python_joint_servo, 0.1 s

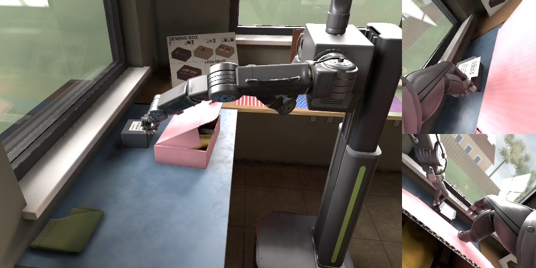R joints 13 9 -40 131 153 79 -145, 486 -45 210, 54 1 -84, 84 2 54, 42, tips 13 12 104, 18 67 105, 3 66 105, -11 67 102, -23 69 91. L joints 93 15 -134 56 -19 18 127, 671 60 100, 8 -9 -99, -65 75 -12, 0, tips 11 -55 96, 17 -35 103, 3 -39 102, -10 -42 102, -23 -44 91. Torso joints 728. Base. Camera 295 1093 753, 15 -84 -52, -98 -17 -1
right.servo_j([0.225, 0.156, -0.692, 2.292, 2.665, 1.382, -2.532])
right.gripper.move(0.042)
right.move_thumb(0.013, 0.012, 0.104)
right.move_index(0.018, 0.067, 0.105)
right.move_middle(0.003, 0.066, 0.105)
right.move_ring(-0.011, 0.067, 0.102)
right.move_little(-0.023, 0.069, 0.091)
left.servo_j([1.620, 0.255, -2.341, 0.985, -0.328, 0.322, 2.223])
left.gripper.move(0.000)
left.move_thumb(0.011, -0.055, 0.096)
left.move_index(0.017, -0.035, 0.103)
left.move_middle(0.003, -0.039, 0.102)
left.move_ring(-0.010, -0.042, 0.102)
left.move_little(-0.023, -0.044, 0.091)
torso.move(0.728)
base.move(0.000, 0.000, 0.000)

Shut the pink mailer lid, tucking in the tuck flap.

right.gripper.move(0.044)
right.move_thumb(0.013, 0.009, 0.104)
right.move_middle(0.004, 0.067, 0.105)
right.move_ring(-0.011, 0.068, 0.102)
left.servo_j([1.672, 0.236, -2.392, 1.050, -0.332, 0.318, 2.266])
left.move_thumb(0.017, -0.070, 0.085)
left.move_index(0.015, -0.022, 0.095)
left.move_middle(0.004, -0.036, 0.100)
